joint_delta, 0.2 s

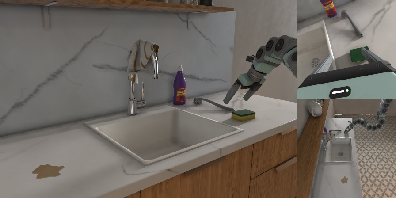R joints 7 -2 -24 33 -34 -27 -30, 592 -46 281, 59 -9 -80, -16 -99 0, 110. Torso joints 480. Base. Camera -115 950 569, 79 -57 -24, -58 -81 -1

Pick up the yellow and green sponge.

R589495513497561493447500
